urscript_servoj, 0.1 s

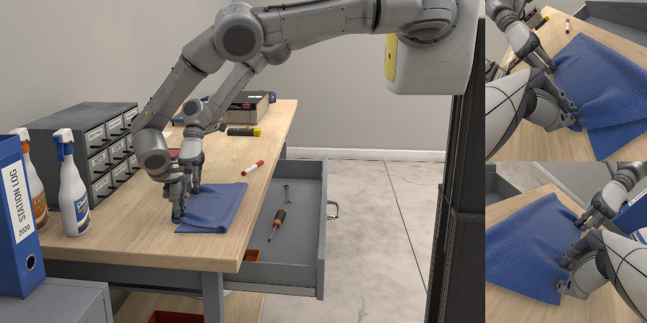R joints 77 18 -127 47 3 36 76, 675 28 176, 0 0 -100, -1 100 0, 26, tips 16 33 134, 25 75 136, 7 76 135, -11 44 69. L joints 85 29 -143 50 -157 -48 -118, 670 218 177, 0 0 -100, -2 100 0, 0, tips 17 -39 135, 29 -52 135, 6 -54 136, -12 -46 60. Torso joints 923. Camera 281 1288 688, 18 -93 -32, -98 -18 -3
servoj([1.3430, 0.3090, -2.2110, 0.8268, 0.0520, 0.6239, 1.3260]) # right
rq_move(191) # right
set_thumb([0.016, 0.033, 0.134]) # right
set_index([0.025, 0.075, 0.136]) # right
set_middle([0.007, 0.076, 0.135]) # right
set_ring([-0.011, 0.044, 0.069]) # right
servoj([1.4843, 0.5019, -2.4922, 0.8766, -2.7376, -0.8389, -2.0548]) # left
rq_move(255) # left
set_thumb([0.017, -0.039, 0.135]) # left
set_index([0.029, -0.052, 0.135]) # left
set_middle([0.006, -0.054, 0.136]) # left
set_ring([-0.012, -0.046, 0.060]) # left
set_torso([0.923])

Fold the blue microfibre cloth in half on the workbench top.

servoj([1.3786, 0.3059, -2.2144, 0.8522, 0.0468, 0.6167, 1.3588]) # right
set_thumb([0.015, 0.030, 0.134]) # right
set_index([0.025, 0.073, 0.135]) # right
set_middle([0.007, 0.074, 0.135]) # right
set_ring([-0.011, 0.044, 0.070]) # right
servoj([1.4854, 0.5037, -2.4923, 0.8799, -2.7370, -0.8376, -2.0567]) # left
set_thumb([0.021, -0.073, 0.121]) # left
set_index([0.022, -0.039, 0.129]) # left
set_middle([0.005, -0.039, 0.128]) # left
